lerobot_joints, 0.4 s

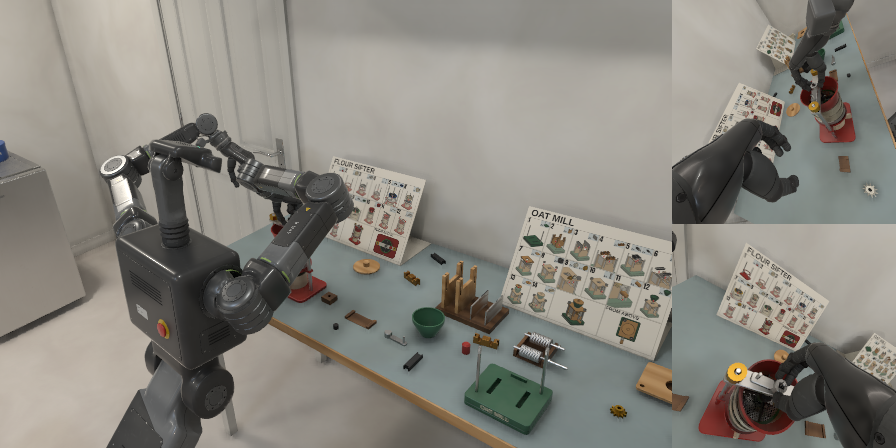R joints 117 -2 -92 92 -106 92 -75, 447 125 245, 5 6 -100, 98 -17 4, 15, tips 14 32 124, 24 62 125, 5 62 125, -10 43 55, -22 42 51. L joints 134 69 -108 91 124 -78 -33, 456 345 306, 0 0 -100, -56 83 0, 36, tips 15 -21 125, 24 -72 126, 6 -72 125, -10 -40 66, -21 -39 60. Torso joints 260. Base. Camera -492 -1056 991, 62 64 -46, 70 -71 -6
{"right_j1.pos": 117.2, "right_j2.pos": -2.3, "right_j3.pos": -92.1, "right_j4.pos": 92.3, "right_j5.pos": -105.8, "right_j6.pos": 92.1, "right_j7.pos": -74.7, "right_grip.pos": 16, "right_thumb_x.pos": 14.1, "right_thumb_y.pos": 32.1, "right_thumb_z.pos": 123.8, "right_index_x.pos": 23.9, "right_index_y.pos": 62.4, "right_index_z.pos": 124.7, "right_middle_x.pos": 5.5, "right_middle_y.pos": 62.0, "right_middle_z.pos": 124.5, "right_ring_x.pos": -9.8, "right_ring_y.pos": 43.3, "right_ring_z.pos": 55.5, "right_little_x.pos": -21.7, "right_little_y.pos": 41.6, "right_little_z.pos": 50.7, "left_j1.pos": 133.9, "left_j2.pos": 69.1, "left_j3.pos": -108.4, "left_j4.pos": 90.6, "left_j5.pos": 124.2, "left_j6.pos": -77.9, "left_j7.pos": -33.1, "left_grip.pos": 38, "left_thumb_x.pos": 14.9, "left_thumb_y.pos": -20.8, "left_thumb_z.pos": 124.6, "left_index_x.pos": 23.8, "left_index_y.pos": -72.0, "left_index_z.pos": 125.5, "left_middle_x.pos": 6.3, "left_middle_y.pos": -72.0, "left_middle_z.pos": 125.4, "left_ring_x.pos": -10.2, "left_ring_y.pos": -40.1, "left_ring_z.pos": 65.6, "left_little_x.pos": -21.4, "left_little_y.pos": -39.0, "left_little_z.pos": 59.8, "t1.pos": 260.2, "forward.pos": 0.0, "left.pos": 0.0, "turn_left.pos": 0.0}

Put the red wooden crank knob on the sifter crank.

{"right_j1.pos": 117.2, "right_j2.pos": -2.3, "right_j3.pos": -92.1, "right_j4.pos": 92.3, "right_j5.pos": -105.8, "right_j6.pos": 92.1, "right_j7.pos": -74.8, "right_grip.pos": 31, "right_thumb_x.pos": 14.2, "right_thumb_y.pos": 24.8, "right_thumb_z.pos": 123.7, "right_index_x.pos": 23.8, "right_index_y.pos": 69.3, "right_index_z.pos": 124.6, "right_middle_x.pos": 5.5, "right_middle_y.pos": 69.9, "right_middle_z.pos": 124.5, "right_ring_x.pos": -9.8, "right_ring_y.pos": 40.3, "right_ring_z.pos": 61.5, "right_little_x.pos": -20.7, "right_little_y.pos": 39.6, "right_little_z.pos": 55.7, "left_j1.pos": 133.9, "left_j2.pos": 69.1, "left_j3.pos": -108.4, "left_j4.pos": 90.6, "left_j5.pos": 124.2, "left_j6.pos": -77.9, "left_j7.pos": -33.1, "left_grip.pos": 38, "left_thumb_x.pos": 14.8, "left_thumb_y.pos": -20.9, "left_thumb_z.pos": 124.6, "left_index_x.pos": 23.8, "left_index_y.pos": -71.4, "left_index_z.pos": 125.6, "left_middle_x.pos": 6.3, "left_middle_y.pos": -72.1, "left_middle_z.pos": 125.3, "left_ring_x.pos": -10.2, "left_ring_y.pos": -40.1, "left_ring_z.pos": 65.7, "left_little_x.pos": -20.9, "left_little_y.pos": -38.8, "left_little_z.pos": 59.5, "t1.pos": 260.2, "forward.pos": -0.1, "left.pos": 0.0, "turn_left.pos": 0.0}
